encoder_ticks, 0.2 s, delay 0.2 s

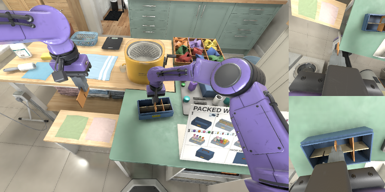R joints 108 -1 33 68 -24 -60 50, 575 -60 76, 0 0 -100, 12 -99 0, 2. L joints 166 29 23 111 -11 -83 56, 442 221 350, 0 0 -100, 0 -100 0, 2. Torso joints 793. Base. Head 0 52. Camera 125 0 702, 62 0 -79, 0 -100 0
3281,2034,2420,2818,1772,1361,2613,2,3933,2380,2312,3315,1926,1108,2680,2,793,0,0,2048,2048,2640

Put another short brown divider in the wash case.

3265,2032,2419,2811,1761,1372,2612,0,3932,2380,2312,3317,1923,1111,2680,0,794,0,0,2048,2049,2640
